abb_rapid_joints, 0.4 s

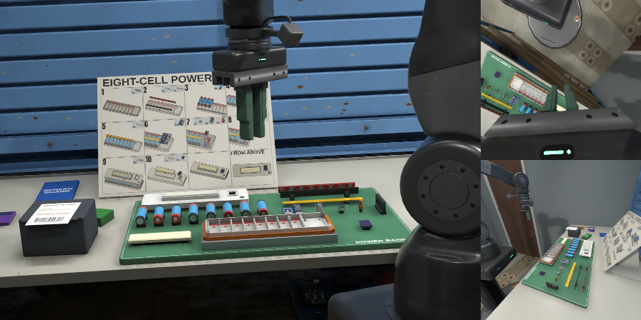R joints -48 5 107 1 68 20, 310 182 262, -1 1 -100, -46 89 1, 14. Torso joints 474. Camera -613 470 476, 93 -27 -26, -29 -96 -4
MoveAbsJ [-47.6,5.1,107.0,0.8,67.9,19.9], vmax, fine, tool0;
g_MoveTo 13.6;
Set_torso [474.4];

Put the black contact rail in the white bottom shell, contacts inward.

MoveAbsJ [-31.8,13.6,105.1,0.2,61.3,-6.7], vmax, fine, tool0;
